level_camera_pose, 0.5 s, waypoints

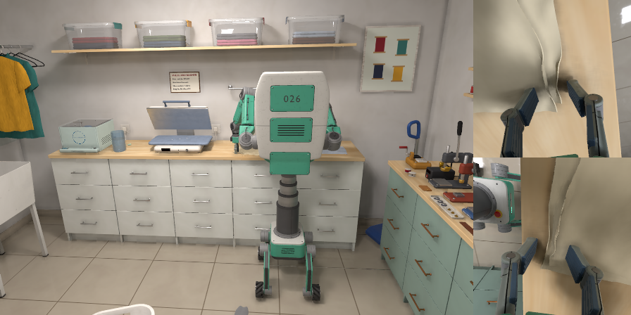R 349 810 2542, 1 100 3, 21 -3 98, 42. L -17 809 2619, 0 100 3, -20 3 -98, 42. Base. Camera 827, -1 31 95, 100 2 0
R587702885501600503521497598042 L496702905500600503480503402042 B500500500

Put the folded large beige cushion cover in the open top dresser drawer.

R588705887500600503521497598023 L496705906500600504480504402022
